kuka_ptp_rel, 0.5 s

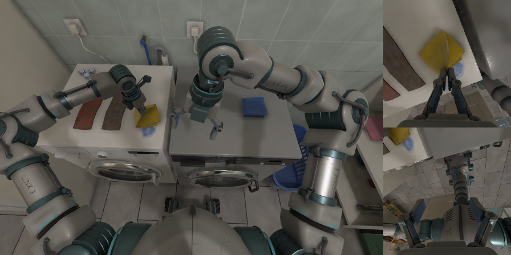R joints 120 20 -68 102 -52 102 -73, 331 5 1162, -16 17 -97, -23 -96 -13, 93. L joints 120 46 -111 100 102 -79 21, 533 233 951, 10 -2 -99, -50 -86 -3, 3. Torso joints 273. Base. Head 2 61. Camera 120 4 1558, 49 1 -87, 3 -100 0

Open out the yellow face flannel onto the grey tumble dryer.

R: PTP_REL {A1 -7.96, A2 9.27, A3 0.68, A4 3.78, A5 1.44, A6 -9.57, A7 6.90}
R: GRIP(91.9)
L: PTP_REL {A1 7.51, A2 1.29, A3 1.54, A4 1.87, A5 0.26, A6 -1.83, A7 10.84}
L: GRIP(5.1)
